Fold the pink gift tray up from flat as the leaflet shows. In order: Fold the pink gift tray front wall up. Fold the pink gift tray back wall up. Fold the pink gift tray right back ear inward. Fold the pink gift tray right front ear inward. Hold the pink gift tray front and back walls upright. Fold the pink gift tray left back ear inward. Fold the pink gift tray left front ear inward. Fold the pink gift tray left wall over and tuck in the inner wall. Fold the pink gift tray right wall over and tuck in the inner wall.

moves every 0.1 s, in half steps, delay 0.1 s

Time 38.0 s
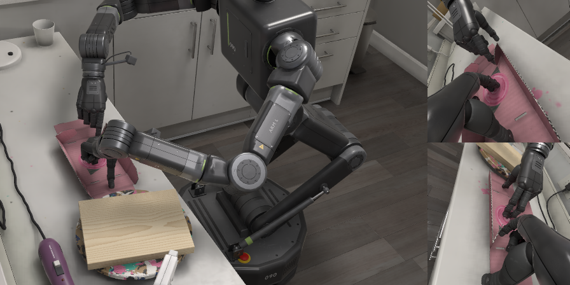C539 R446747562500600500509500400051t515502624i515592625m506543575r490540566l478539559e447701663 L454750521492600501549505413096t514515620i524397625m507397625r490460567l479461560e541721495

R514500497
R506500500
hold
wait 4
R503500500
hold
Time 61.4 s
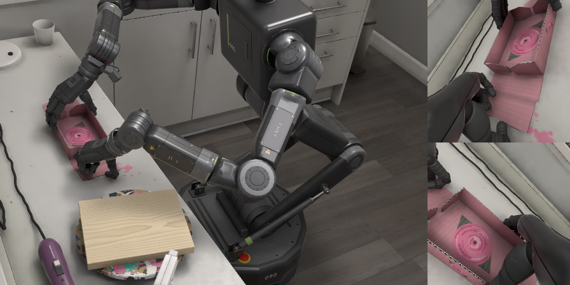C539 R426746566499600500419499441096t514485621i520611621m503608624r487606622l471603603e445695660 L449754521496600501596504473030t514484607i516422608m507457575r490460566l479461560e547725494

Ri501488504l501503498 L497490511t506498499
Rl501500500 L497486511i500501500
Rr501495501l500498501 L496482513t506498498
Rt503511503 L496480516
Rl499500500 L495478517
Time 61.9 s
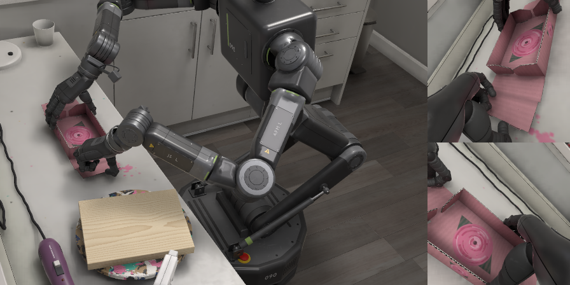C539 R426746566499600500419499441096t512485621i520611621m503608624r487606622l472603603e445695660 L449751521496600501596504473029t516484607i516423608m507457575r490460566l479461560e546724494

Ri501489504r501496501l500501499 L492476520t505498498
L490478524t505498498
Rt504510503m500493501l500502499 L489482526
Rt504510502l500503498 L488486527
Rt504509502r500496501 L488492527
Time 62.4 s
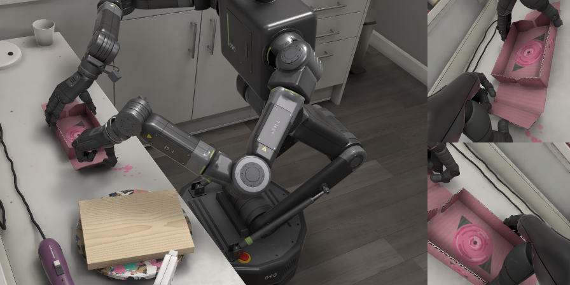C539 R426745566499600500419499441096t513485621i520612620m503608624r487607622l472606601e445695660 L447745525496600501596504473027t518482606i516423608m507457575r490460566l479461560e543722494

Ri500489503m501493501l500498501 L489498526t502500499
Rl500498501 Lt501501500
Rt503510502i500488504r501495501l499499501 Lt500503500
Rt503512503i501488504m500492501r501494501l499500500 L503504503t499503500
Rt503513503i501487504 Lt499504500
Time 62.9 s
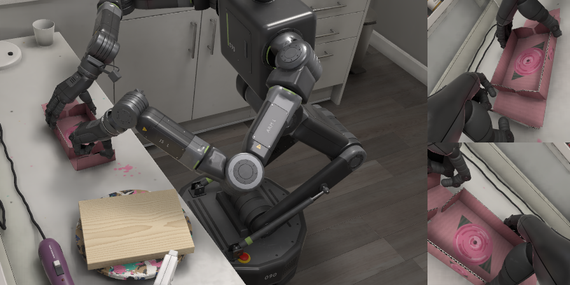C539 R426746566499600500420499440096t514485621i520611620m503608624r487606622l472603603e445695660 L446744528496600501596504473026t519481606i516423608m507457575r490460566l479461560e540722496

Rl499499501 Lt499504501
Rm501492501 Lt499504501
L504506499500498500500t499504500
L510504490506490500500
L515502481508482500500t500503500
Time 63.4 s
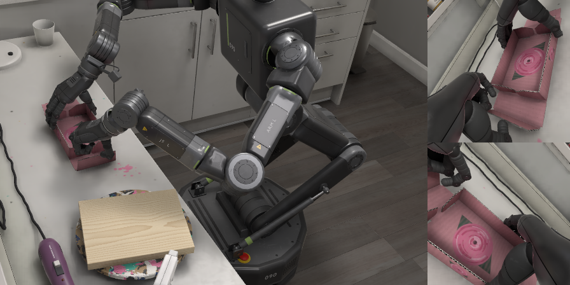C539 R426746566499600500420499440096t514485621i520610620m503608624r487606622l472603603e445695660 L446744527496600502597504476029t516483607i516423608m507457575r490460566l479461560e541722495

L518498476513474501500
L518494476516470501500
L519492477516468501500
L521490478516468501500t500499500
Rt499514503i500487504l500498501 L519490480517468500500
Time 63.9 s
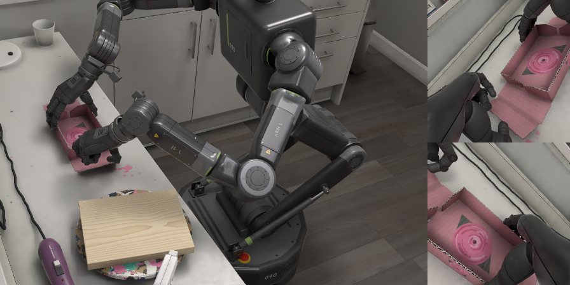C539 R427746565499600500420499440096t516485621i521610620m504608624r488606622l472603603e445695660 L451743521493599514600507503030t516485607i516423608m507457575r490460566l479461560e549725493

L521488478517468500500t500498500
L522488480517468500500e527500492
L522488483516470501500
Rt498514503 L524488484514468500500
L525490485516468498500
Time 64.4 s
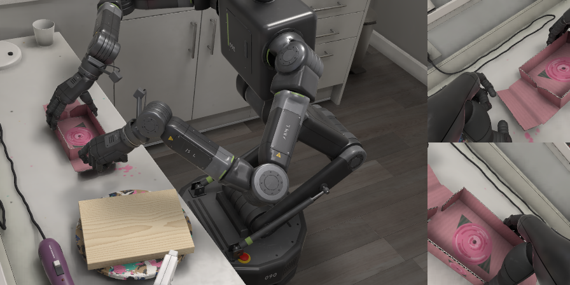C539 R427746565499600500420499440096t516485621i521610620m504608624r487606622l472602603e445695660 L456740517487596526595504532028t516483607i516423608m507457575r490460566l479461560e556726492

L524492487517468500500
L522496488516472501500
L514498494508484500500
hold
hold
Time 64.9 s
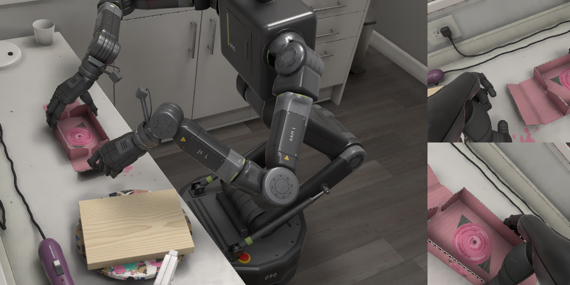C539 R427746565499600500420499440096t516485621i521610620m504608624r487606622l472602603e445695660 L460739514481593533587500549028t516483607i516423608m507457575r490460566l479461560e560727492

Rt497514503l500498501
hold
Lt500501501i500498503m500500501
Lt501505508i500492511m499498513
Lt501515515i503481516m498484535
Lt499523514i504474511m499453546
Lt496522506i507483504m501443533
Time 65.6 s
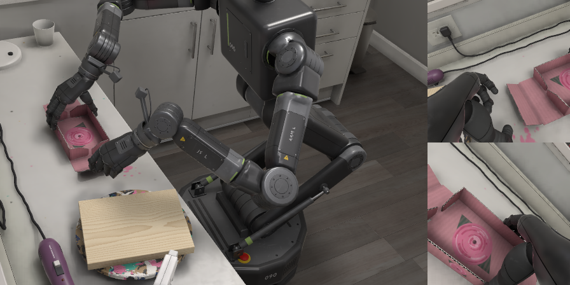C539 R427746565499600500420499440096t516485621i521610620m504608624r487606622l472602604e445695660 L460739514482593532587500549064t517499623i518401624m505439613r490460566l479461560e560727492

Lt500513500m502463513
Lt500505499m501481500
Lm500491499
Lt499501500
Lt500501500
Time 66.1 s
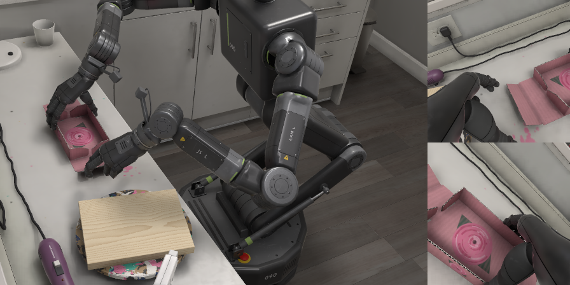C539 R427746565499600500420499440096t516485621i521610620m504608624r487606622l472602604e445695660 L460739514482593532587500549096t515512623i523395624m506394625r490460566l479461560e560727492

hold
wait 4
L501502501t500497501i500501501m500501501
L500518503t500489501i500510501m500507500
L499534504t500484501i500515501m500512500
L497536509t500486500i500513500m500511500
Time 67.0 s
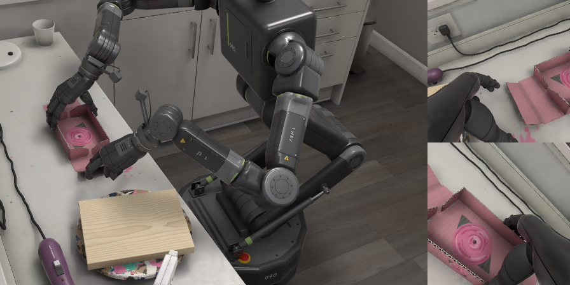C539 R427746565499600500420499440096t516485621i521610620m504608624r487606622l472602604e445695660 L460743515482593532587500549084t515502624i523405626m506401625r490460566l479461560e561729493

L496530510t500488500i500511500m500512500
L490516519t500487500i500512500m500512500
L485506530t500487500i500512500m500512500
L482500536t500489500i500512500m500512500
L484496534t500491500i500511500m500512500
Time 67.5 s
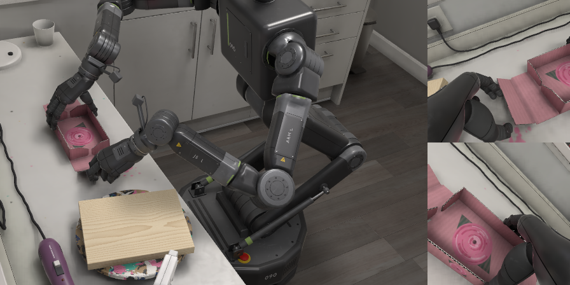C539 R427746565499600500420499440096t516485621i520610620m504608624r487606622l472602604e445695660 L457748519482593532587500549048t515483624i523422625m506418625r490460566l479461560e560731495

L486486526500514506500t500493500i501505500m500511500
L490472519497528511500t500498500i501503500m500505500
L492464514495534514500t500501500i500501500m500501500
L489462520493536516500t500495499i500505499m500503499r500500499l500500499
L485466527493536516500t501487497i499508498m500507498r500500497l500500497
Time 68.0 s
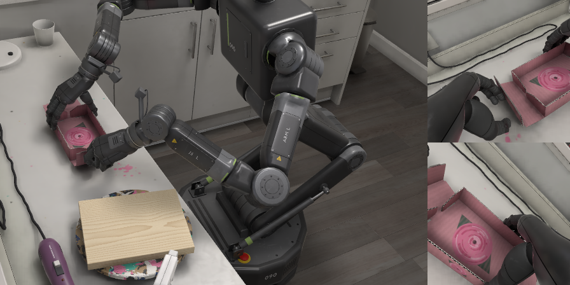C539 R427746565499600500420499441096t515485621i520610620m504608624r487606622l472602604e445695660 L453742525481592534595510529030t515476624i523432625m506430625r490460566l478461560e556730495

L485472533493536513500t501482495i499509498m500509497l501500497
L484480534492536511500t500504501i501496501m500498501r500500501l501500501
L485486533490536510500t499510503i501491502l500500502
L486492531489536511500i502490502l500500502
L488498527489536511500i501493502
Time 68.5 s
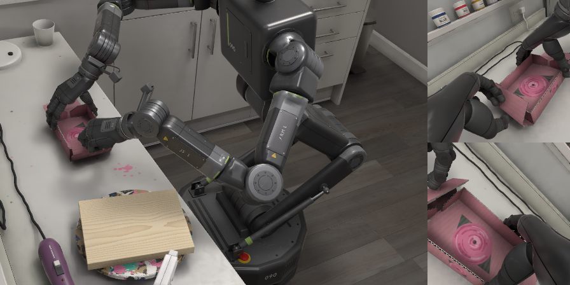C539 R427746565499600500420499440096t516485621i520610620m504608624r487606622l472602604e445695660 L449737533482593532598521495028t515474624i524431625m506431625r490460566l478461559e551727495

L488500524490536510500
L489502523489536509500
L490504521489536509500i500499500
L492506520490536510500i500501499
L493508516492536509500i500502499
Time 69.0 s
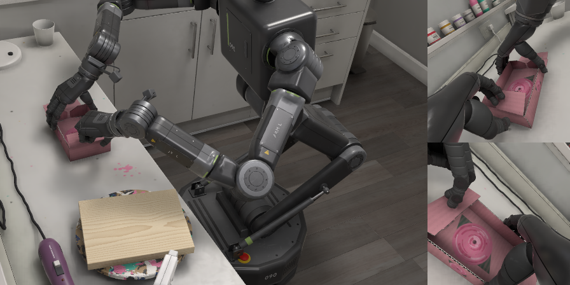C539 R427746565499600500420499440096t515485621i520610620m504608624r487606622l472602604e445695660 L446738538483594528589527462030t515475625i524428626m506433624r490460566l479461560e545726496

L495508514490536507500i500503499m501498501
L495508511492536509500
L494508509493538510500
L494508506493538510500
L496508504493536510500m500499501
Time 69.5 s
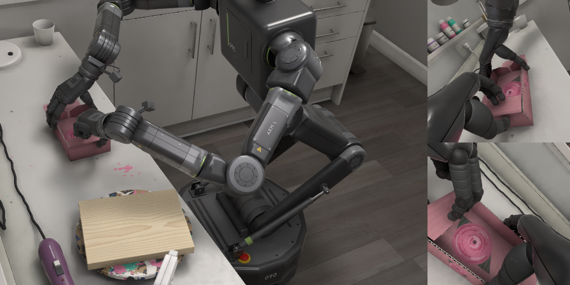C539 R427746565499600500420499440096t516485621i520610620m504608624r487606622l472602603e445695660 L444740540485595527569530434029t515475625i524431625m507431625r490460566l479461560e539725498

L497508506495536511500
L497506506496534510500
L499504504497522506500
hold
hold
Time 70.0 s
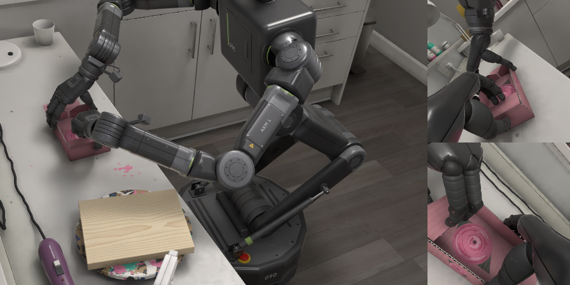C539 R427746565499600500420499440096t515485621i520610620m504608624r487606622l472602603e445695660 L444742541485595527550531419032t515477625i524431625m507430626r490460566l479461560e534724500

Rl501498501 Lt500498499
Lt499497499
L501502499497502500500t500499499i500505500m500501499
L504506496496504499500
L506510491497504497500t500501500i499505500
L506512491501504493500t500493499i499502499m500504499
